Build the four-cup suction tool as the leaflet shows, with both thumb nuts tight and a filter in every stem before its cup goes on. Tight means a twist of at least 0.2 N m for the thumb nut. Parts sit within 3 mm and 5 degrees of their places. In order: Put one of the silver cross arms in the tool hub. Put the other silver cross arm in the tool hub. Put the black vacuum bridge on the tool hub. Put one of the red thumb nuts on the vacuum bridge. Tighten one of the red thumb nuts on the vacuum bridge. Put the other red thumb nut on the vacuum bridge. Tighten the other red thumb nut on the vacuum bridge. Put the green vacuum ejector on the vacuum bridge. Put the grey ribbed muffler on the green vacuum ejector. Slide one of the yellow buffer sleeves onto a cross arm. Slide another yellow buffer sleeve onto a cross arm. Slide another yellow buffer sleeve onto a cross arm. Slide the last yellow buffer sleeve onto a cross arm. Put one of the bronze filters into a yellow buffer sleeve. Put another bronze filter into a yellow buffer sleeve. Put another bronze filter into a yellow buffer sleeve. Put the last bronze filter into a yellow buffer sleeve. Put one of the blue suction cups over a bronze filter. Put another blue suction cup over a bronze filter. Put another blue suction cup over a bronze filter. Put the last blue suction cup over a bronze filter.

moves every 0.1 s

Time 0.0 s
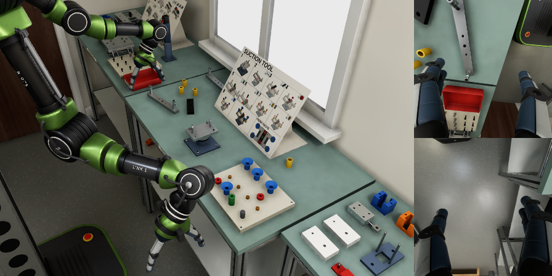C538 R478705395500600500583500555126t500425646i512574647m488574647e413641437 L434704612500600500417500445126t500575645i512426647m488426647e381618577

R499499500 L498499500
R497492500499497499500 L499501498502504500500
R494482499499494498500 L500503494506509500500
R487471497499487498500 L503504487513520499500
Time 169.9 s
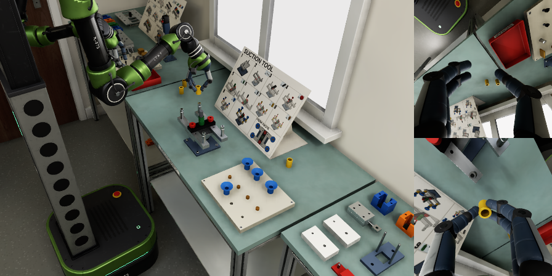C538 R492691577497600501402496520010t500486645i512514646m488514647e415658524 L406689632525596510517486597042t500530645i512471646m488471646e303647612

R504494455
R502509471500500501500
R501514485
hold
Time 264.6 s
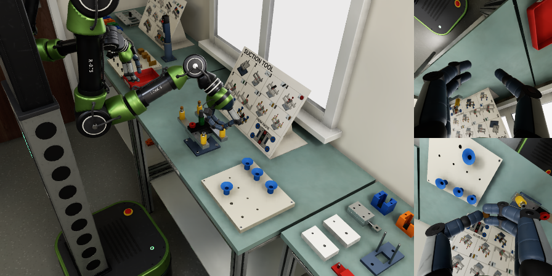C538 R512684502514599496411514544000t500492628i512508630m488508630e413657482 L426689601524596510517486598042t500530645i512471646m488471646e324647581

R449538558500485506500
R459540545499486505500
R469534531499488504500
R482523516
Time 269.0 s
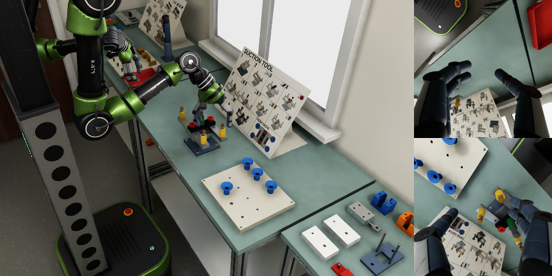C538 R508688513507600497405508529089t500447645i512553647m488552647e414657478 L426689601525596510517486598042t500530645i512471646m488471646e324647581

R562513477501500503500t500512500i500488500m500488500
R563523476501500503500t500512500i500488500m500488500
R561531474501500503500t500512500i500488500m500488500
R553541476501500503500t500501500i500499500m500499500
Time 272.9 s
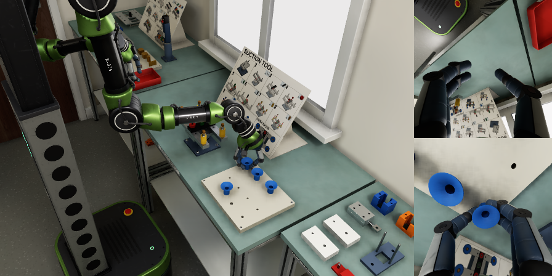C538 R537726501499600500404499528009t500487644i512513646m488514646e436658489 L426689601524596510517486598042t500530645i512471646m488471646e324647581

Rt500527485i500478489m500477489
Rt500525486
Ri500478490
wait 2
R500485500
R501469500
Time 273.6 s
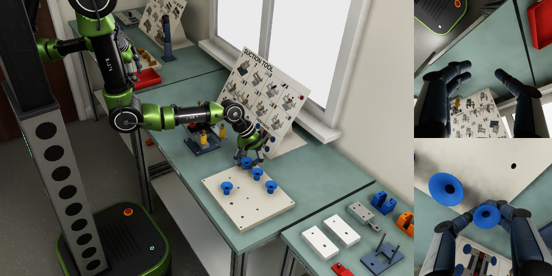C538 R537726501499600500404499528008t500488643i512513646m488514646e436658489 L426689601524596510517486598042t500530645i512471646m488471646e324647581

R500449501
R498437502500500501500
R492430507
R486430515501500502500
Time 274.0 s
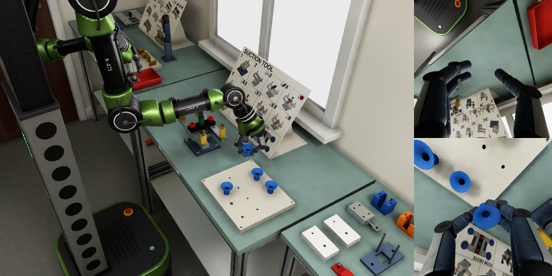C538 R537708502499600500404499528008t500488643i512513646m488513646e436658489 L426689601524596510517486598042t500530645i512471646m488471646e324647581

R476440529501500502500
R467453543501500503500
R461469553
R458480558500500503500
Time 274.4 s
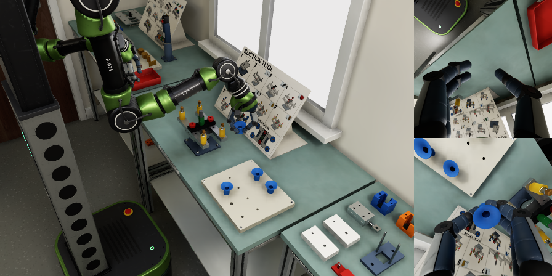C538 R528692513497600501404497528007t500488643i512512646m488513646e435659489 L426689601524596510517486598042t500530645i512471646m488471646e324647581

R456488560501500503500t500524487i500478489m500477489
R455491560501500503500
R455492561501500503500
R456492562501500503500
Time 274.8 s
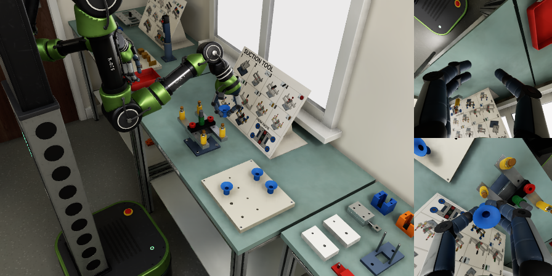C538 R515688532495600501404495528007t500488643i512512646m488513646e434659490 L426689601524596510517486598042t500530645i512471646m488471646e324647581

R457493563501500503500
R457494563501500503500
R457497561501500503500
R458501557
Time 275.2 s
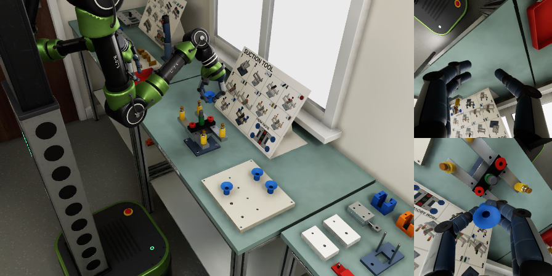C538 R502686553493600501404493528007t500488643i512512646m488513646e436658495 L426689601524596510517486598042t500530645i512471646m488471646e324647581

R466512544501500502500
R477520529
R487520514
hold
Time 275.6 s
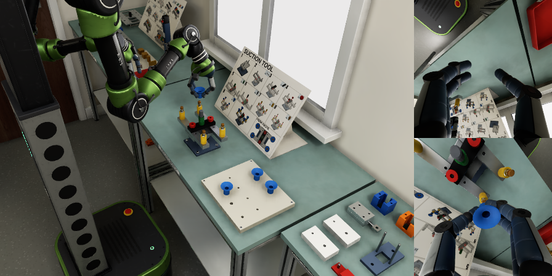C538 R494691565491600502404491528007t500488643i512512646m488513646e437658499 L426689601524596510517486598042t500530645i512471646m488471646e324647581

hold
Rt500523488
hold
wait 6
R500500498
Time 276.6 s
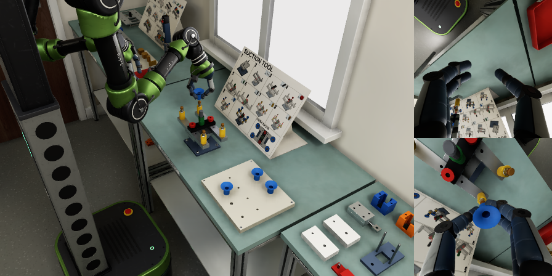C538 R493692565491600502404491528007t500488643i512512646m488513645e437658498 L426689601524596510517486598042t500530645i512471646m488471646e324647581

hold
hold
hold
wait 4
R499500499t500523489i500477488m500476488
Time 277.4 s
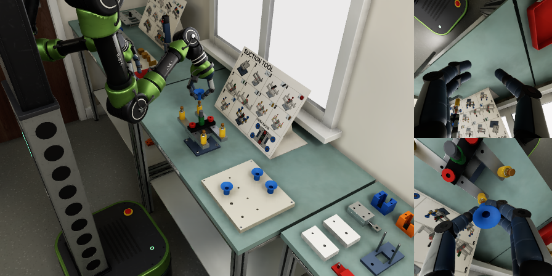C538 R493692565491600502404491528007t500488643i512512645m488513645e437658498 L426689601525596510517486598042t500530645i512471646m488471646e324647581

R499503499
R499505499
R499507498
R499507499t500523488i500479489m500478489
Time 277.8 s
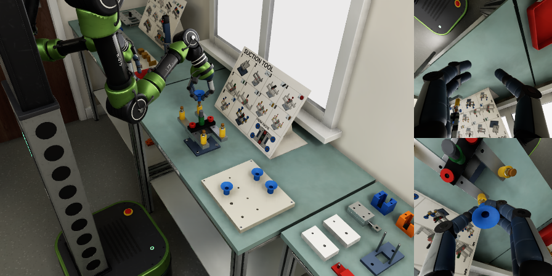C538 R493694565491600502404491528008t500488644i512512645m488513645e437658498 L426689601524596510517486598042t500530645i512471646m488471646e324647581

R499508499
R499508500
R499508500
R500507499
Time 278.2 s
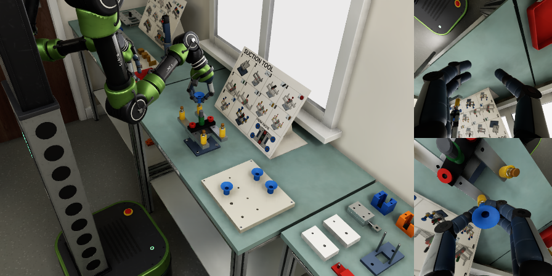C538 R493696565491600502404491528008t500488644i512512645m488513645e436658497 L426689601525596510517486598042t500530645i512471646m488471646e324647581

R500507498
R500507498
R500507499
R499508499
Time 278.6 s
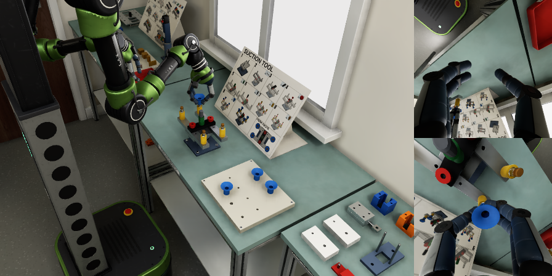C538 R493698565491600503404491528007t500488644i512512645m488513645e436658497 L426689601525596510517486598042t500530645i512471646m488471646e324647581

R499509499
R499509498
R499509498
R499511498
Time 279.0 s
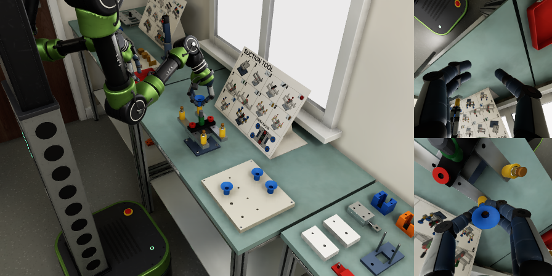C538 R493700565491600503404491528007t500488644i512511645m488513645e436658497 L426689601525596510517486598042t500530645i512471646m488471646e324647581

R499512498
R499512498
R500500499500500500500m500477488
Rt500525485i500480490m500479490
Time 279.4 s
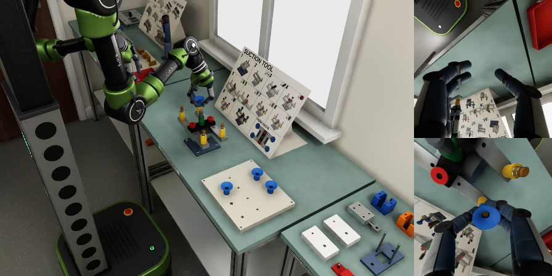C538 R493701565491600503404491528007t500488643i512512645m488513645e436658497 L426689601525596510517486598042t500530645i512471646m488471646e324647581

hold
hold
hold
hold
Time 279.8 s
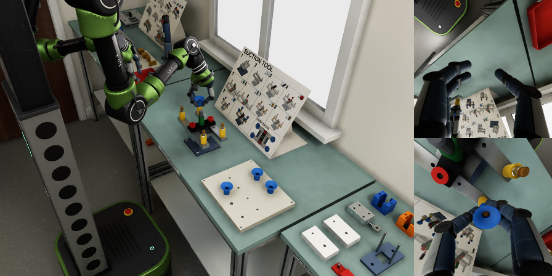C538 R493701565491600503404491528003t500491641i512511644m488512645e436658497 L426689601524596510517486598042t500530645i512471646m488471646e324647581

R499500498
Rt500521489i500480491
hold
hold
R498500498t500511495i500489496m500489496
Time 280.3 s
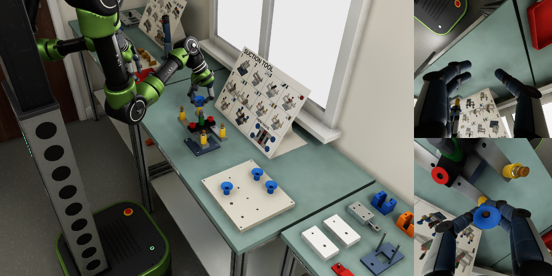C538 R493701565491600503404491528004t500491642i512511645m488512645e436658496 L426689601524596510517486598042t500530645i512471646m488471646e324647581

Rt500501500i500499500m500499500
Rt500499500i500501500m500501500
Rt500499499i500502499m500502499
Rt500498499i500503499m500503499
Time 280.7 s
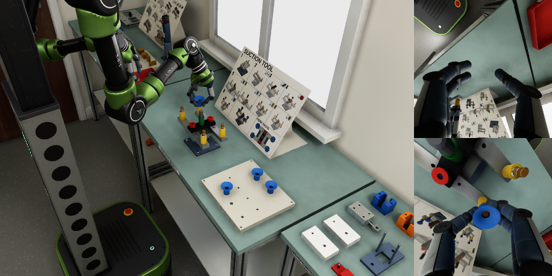C538 R493701565491600503404491528011t500487643i512514645m488515646e436658496 L426689601524596510517486598042t500530645i512471646m488471646e324647581

R499500498t500492500i500509500m500508500
R499500498t500479502i500521501m500519501
Rt500477502m500521500
Rt500485502i500513501m500513501
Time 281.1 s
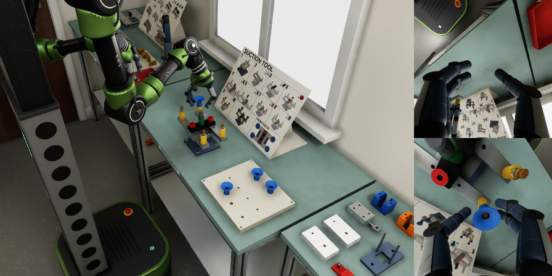C538 R493701564491600503404491528048t500467645i512532646m488533646e436658496 L426689601525596510517486598042t500530645i512471646m488471646e324647581

Rt500495501i500505500m500504500
hold
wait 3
R499486500
R500471500
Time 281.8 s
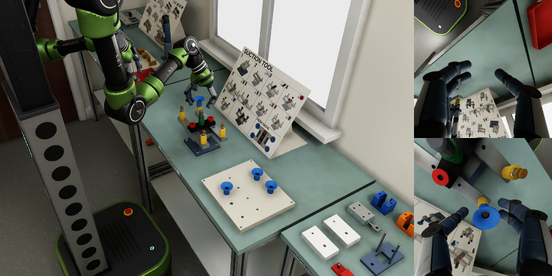C538 R493699565491600503404491528052t500465645i512534646m488534646e436658496 L426689601524596510517486598042t500530645i512471646m488471646e324647581

R501451499
R502440496
R509439487
R516447475499500500500
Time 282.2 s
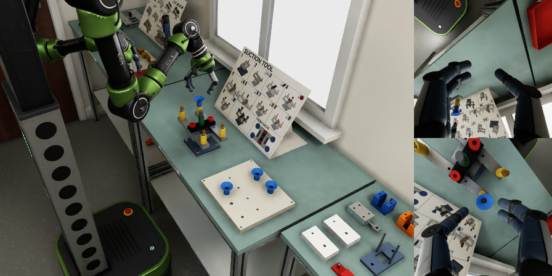C538 R495682563492600503404491528052t500465645i512534646m488534646e438658499 L426689601525596510517486598042t500530645i512471646m488471646e324647581

R526468461499500499500
R534490451
R537510445499500498500
R538521443
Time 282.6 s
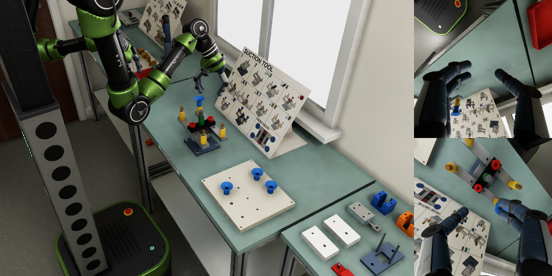C538 R505678548492600502404492528052t500465645i512534646m488534646e438658497 L426689601525596510517486598042t500530645i512471646m488471646e324647581

R537525443499500497500
R537526443
R537527444499501497500
R537529444
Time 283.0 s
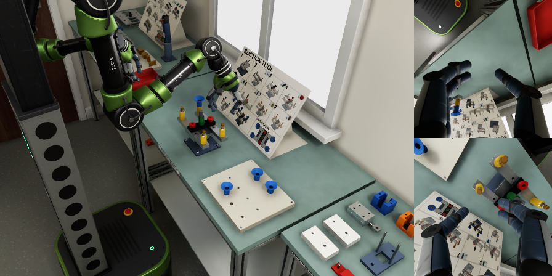C538 R517686530494600501404494528052t500465645i512534646m488534646e435659491 L426689601525596510517486598042t500530645i512471646m488471646e324647581

R536529444499501497500
R536528443499500497500
R536528444499500497500
R538529444499500497500
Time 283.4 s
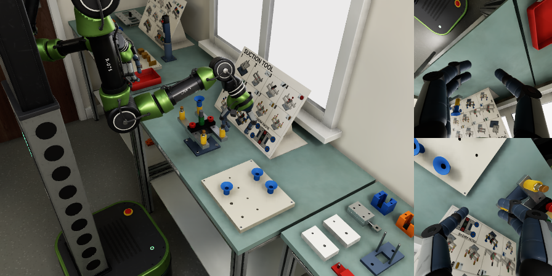C538 R528696512496600501404496529052t500465645i512534646m488534646e434659489 L426689601525596510517486598042t500530645i512471646m488471646e324647581

R539529445
R540529444499500497500
R536531446
R531534450
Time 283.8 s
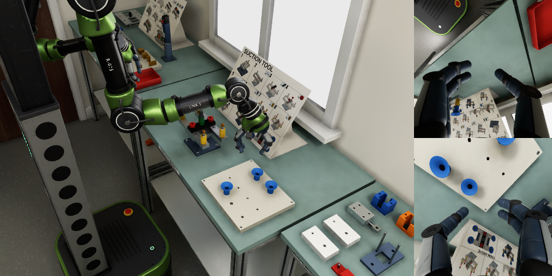C538 R540705494498600500404498529052t500465645i512534646m488534646e438658489 L426689601525596510517486598042t500530645i512471646m488471646e324647581

R521535462500500498500
R512533476
R505524489
R502513496
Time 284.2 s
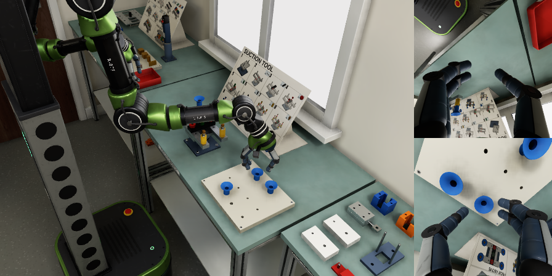C538 R544715486499600501404499528052t500465645i512534646m488534646e442658488 L426689601524596510517486598042t500530645i512471646m488471646e324647581

hold
hold
hold
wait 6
R499501502499500499500
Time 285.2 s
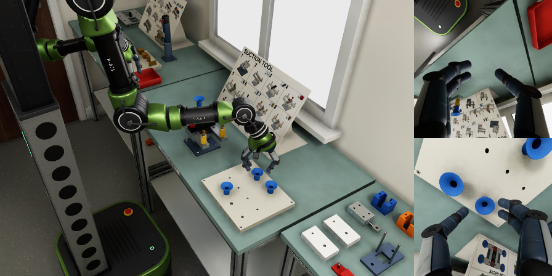C538 R544716486499600500404499529052t500465645i512534646m488534646e442658488 L426689601524596510517486598042t500530645i512471646m488471646e324647581

R499504503
R499513504
R500521502
R500527501
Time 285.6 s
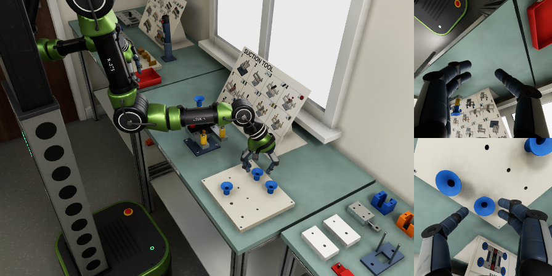C538 R544719487500600499404500529052t500465645i512534646m488534646e441658488 L426689601524596510517486598042t500530645i512471646m488471646e324647581

R500527499
R499520499
hold
hold
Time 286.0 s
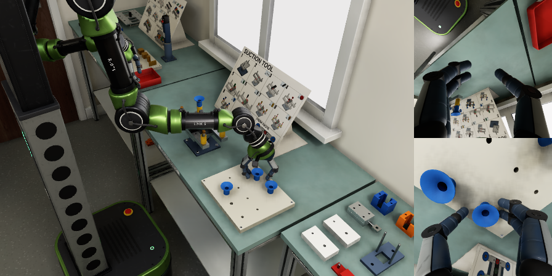C538 R545726487500600499404500529052t500465645i512534646m488534646e442658488 L426689601524596510517486598042t500530645i512471646m488471646e324647581

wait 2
R499500500
hold
Rt500508500i500492500m500492500
R499499499t500512500i500489500m500488500
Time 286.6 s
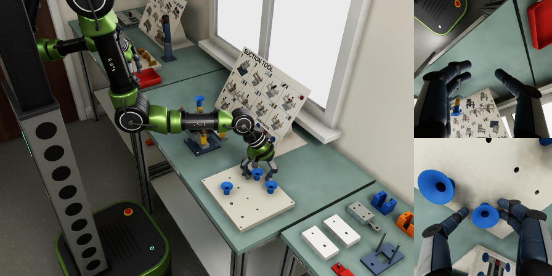C538 R545727487500600499404500529046t500468646i512531646m488531646e442658488 L426689601524596510517486598042t500530645i512471646m488471646e324647581

Rt500512500i500489500m500489500
Rt500512500i500489500m500489500
Rt500512500i500489500m500489500
Rt500510500i500489500m500489500
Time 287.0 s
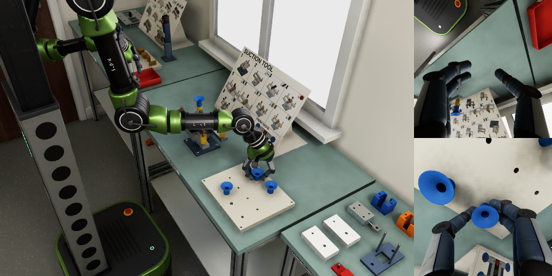C538 R544726487500600499404500529017t500483646i512518646m488518646e442658488 L426689601524596510517486598042t500530645i512471646m488471646e324647581

R500499500t500505500i500494500m500495500
Rt500500499i500496500m500501500
Rt500507497i500497499m500495498
Rt500517492i500489495m500486494
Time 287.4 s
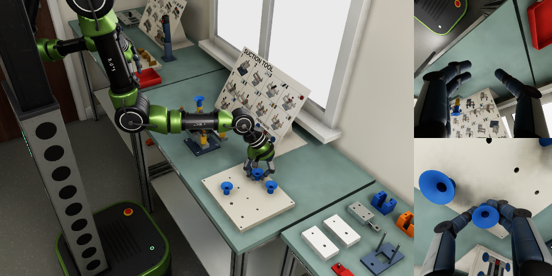C538 R545726487500600499404500529012t500486645i512514646m488517647e442658488 L426689601524596510517486598042t500530645i512471646m488471646e324647581

Rt500525488i500483493m500480492
Rt500518492i500487495m500482493
Ri500489496m500481493
Ri500491496
Rt500515493
hold
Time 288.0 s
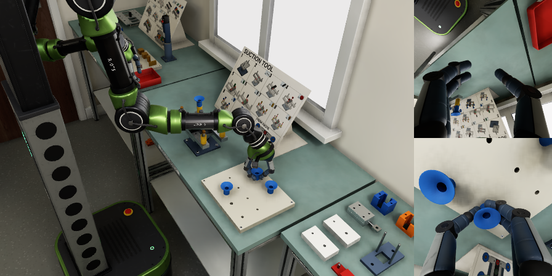C538 R545726487500600499404500529008t500489644i512511645m488517647e442658488 L426689601524596510517486598042t500530645i512471646m488471646e324647581

R498492500i500492497m500482493
R497478502t500514494
R492462508i500493497
R483450517
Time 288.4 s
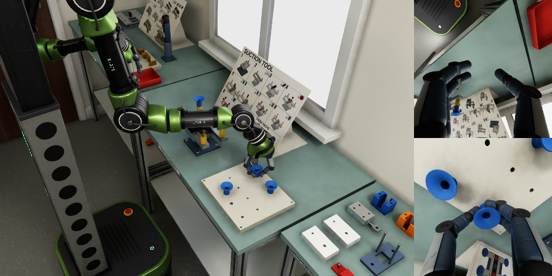C538 R544721488500600499404500529008t500488644i512511645m488517647e441658488 L426689601524596510517486598042t500530645i512471646m488471646e324647581

R471447528500500501500
R460453537500500502500t500516492i500491496m500480492
R453462543t500518491i500489495m500479491
R448469547501500503500t500520490i500488495m500477490
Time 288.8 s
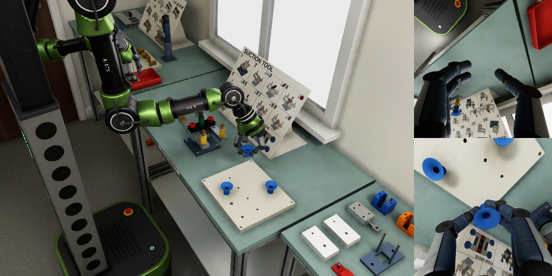C538 R534706498500600499404500528008t500489644i512510645m488517647e433659488 L426689601524596510517486598042t500530645i512471646m488471646e324647581

R446473548
R446474550501500503500t500520490m500476489
R446474550501500503500
R447474550
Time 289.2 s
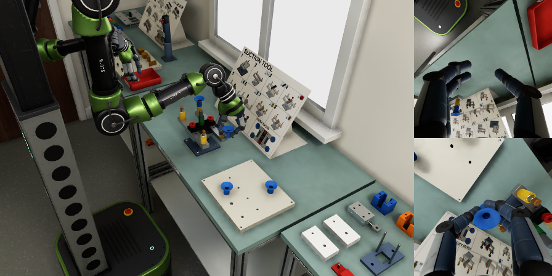C538 R518697514498600500404498528007t500489644i512510645m488517647e425658485 L426689601524596510517486598042t500530645i512471646m488471646e324647581

R447473549501500503500
R447472548501500503500
R447471547501500503500
R447471547501500503500
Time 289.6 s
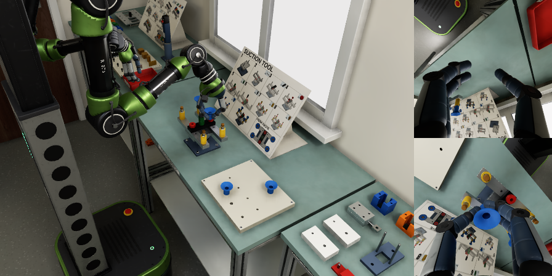C538 R501689530496600500404496528007t500489644i512509645m488517647e424658482 L426689601524596510517486598042t500530645i512471646m488471646e324647581

R447472547501500503500
R447474548501500503500
R449487548501500503500
R453509545501500503500
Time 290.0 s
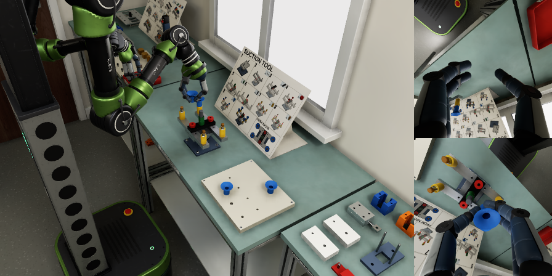C538 R485681545494600501404494528007t500489644i512509645m488517647e428659484 L426689601524596510517486598042t500530645i512471646m488471646e324647581

R462529536t500519490i500491496
R475539522
R487535510
R494523502501500501500
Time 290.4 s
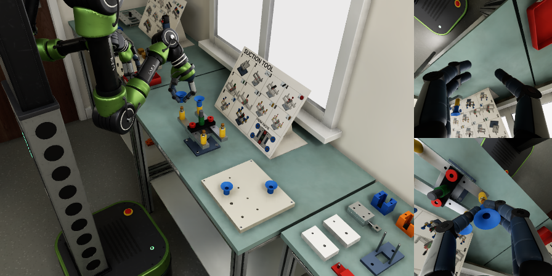C538 R476690555492600501404492528007t500489644i512509645m488517647e429659484 L426689601525596510517486598042t500530645i512471646m488471646e324647581

Rt500520490m500475488
Rt500514494i500495498m500479491
Rt500513495i500496499m500480492
R500500500
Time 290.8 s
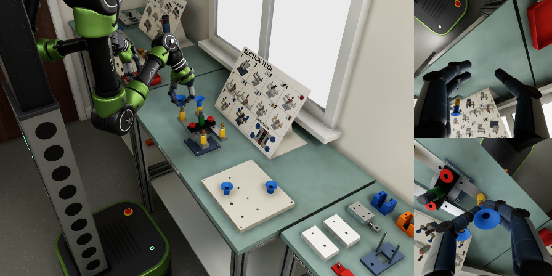C538 R475693555491600502405491528008t500488644i512510645m488517647e428659483 L426689601525596510517486598042t500530645i512471646m488471646e324647581

Rm500480491
hold
hold
Rt500512495i500497499m500481492
Rm500482492
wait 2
R500500498501500499500
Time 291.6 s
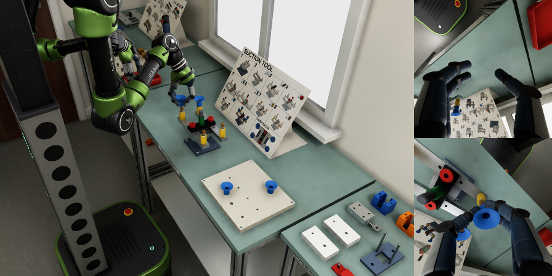C538 R475693555491600502404491528008t500488645i512510645m488517647e428659483 L426689601525596510517486598042t500530645i512471646m488471646e324647581

R501501497503500498500
R502502496
R502504497503500498500
R501506498
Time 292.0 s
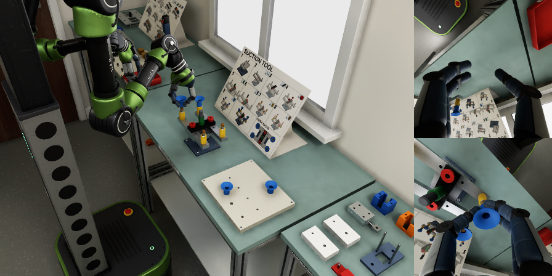C538 R476694554493600505404492528008t500488645i512510645m488517647e427658481 L426689601525596510517486598042t500530645i512471646m488471646e324647581

R500507499
R499508499
R499507499
R499508499
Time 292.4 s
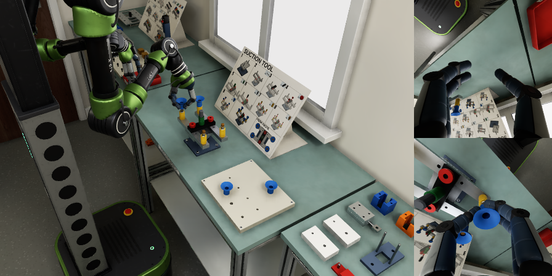C538 R476696554494600505404493528008t500488645i512510645m488517647e427658480 L426689601525596510517486598042t500530645i512471646m488471646e324647581

R499507499
R499508499
R499507499
R499508498m500481492
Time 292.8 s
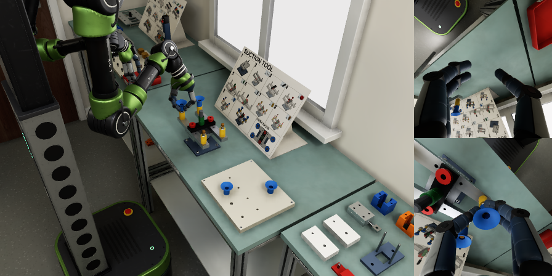C538 R476699554494600506404493528008t500488645i512510645m488516646e426658480 L426689601525596510517486598042t500530645i512471646m488471646e324647581

R499508498t500514494i500495498m500479491
R499509499t500516492i500493497m500478489
R499510499t500518492m500476489
R499510499t500518491i500493497
